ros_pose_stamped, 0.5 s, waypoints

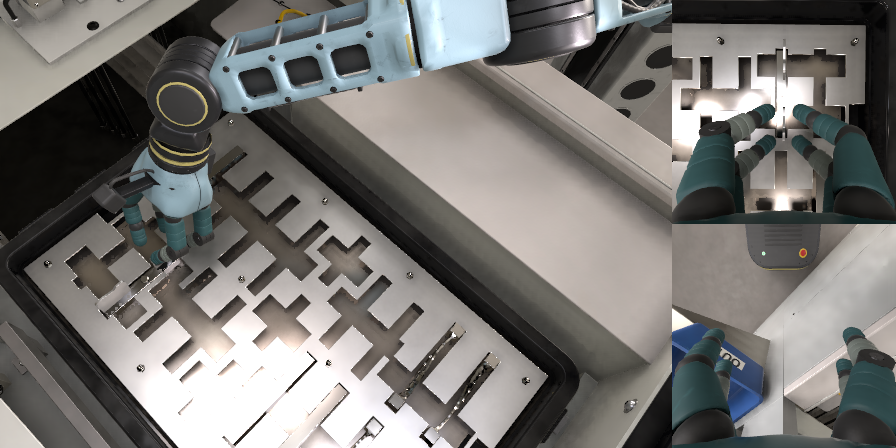R 348 3 223, 0 0 -100, 0 100 0, 112, tips 19 -66 131, 19 66 131, -19 66 131, -19 -66 131. L 659 469 106, 30 30 -90, 71 -71 0, 16, tips 19 16 131, 19 -16 131, -19 -16 131, -19 16 131. Camera 487 736 713, -5 -43 -90, -100 2 4
right_pose: {position: {x: 0.3480, y: 0.0025, z: 0.2228}, orientation: {x: 0.000, y: -1.000, z: 0.000, w: 0.001}}
right_gripper: {position: 0.1117}
right_thumb: {thumb_x: 0.0186, thumb_y: -0.0659, thumb_z: 0.1311}
right_index: {index_x: 0.0186, index_y: 0.0657, index_z: 0.1312}
right_middle: {middle_x: -0.0186, middle_y: 0.0657, middle_z: 0.1312}
right_ring: {ring_x: -0.0186, ring_y: -0.0658, ring_z: 0.1312}
left_pose: {position: {x: 0.6590, y: 0.4692, z: 0.1064}, orientation: {x: -0.902, y: -0.373, z: -0.202, w: 0.083}}
left_gripper: {position: 0.0159}
left_thumb: {thumb_x: 0.0186, thumb_y: 0.0159, thumb_z: 0.1306}
left_index: {index_x: 0.0186, index_y: -0.0162, index_z: 0.1306}
left_middle: {middle_x: -0.0186, middle_y: -0.0162, middle_z: 0.1306}
left_ring: {ring_x: -0.0186, ring_y: 0.0162, ring_z: 0.1306}

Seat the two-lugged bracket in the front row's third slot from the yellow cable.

right_pose: {position: {x: 0.3479, y: 0.0021, z: 0.2213}, orientation: {x: 0.000, y: -1.000, z: 0.000, w: 0.001}}
right_thumb: {thumb_x: 0.0186, thumb_y: -0.0658, thumb_z: 0.1312}
right_ring: {ring_x: -0.0186, ring_y: -0.0657, ring_z: 0.1312}
left_pose: {position: {x: 0.6585, y: 0.4695, z: 0.0887}, orientation: {x: -0.902, y: -0.373, z: -0.202, w: 0.083}}
left_gripper: {position: 0.0165}
left_thumb: {thumb_x: 0.0186, thumb_y: 0.0162, thumb_z: 0.1303}
left_index: {index_x: 0.0186, index_y: -0.0169, index_z: 0.1305}
left_middle: {middle_x: -0.0186, middle_y: -0.0169, middle_z: 0.1305}
left_ring: {ring_x: -0.0186, ring_y: 0.0169, ring_z: 0.1305}
